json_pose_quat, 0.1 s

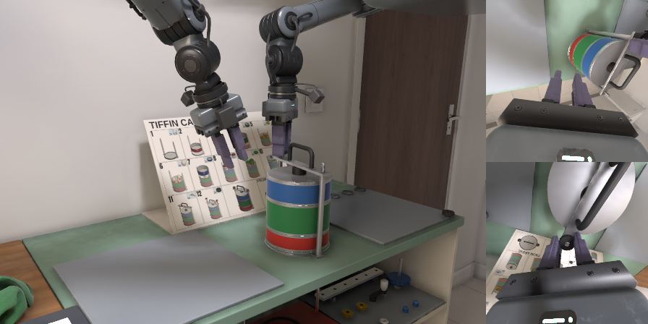R 383 7 209, 0 0 -100, -48 88 0, 29. L 322 189 222, -5 -37 -93, -13 -92 38, 24. Base. Camera -370 693 414, 78 -59 -23, -60 -80 1
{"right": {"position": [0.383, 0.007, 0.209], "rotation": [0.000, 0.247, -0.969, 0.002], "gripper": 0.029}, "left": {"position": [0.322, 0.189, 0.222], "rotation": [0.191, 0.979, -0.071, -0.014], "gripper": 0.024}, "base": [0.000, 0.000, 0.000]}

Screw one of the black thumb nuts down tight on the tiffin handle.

{"right": {"position": [0.385, 0.009, 0.209], "rotation": [-0.003, 0.247, -0.969, 0.000], "gripper": 0.044}, "left": {"position": [0.323, 0.190, 0.223], "rotation": [0.190, 0.979, -0.071, -0.013]}}
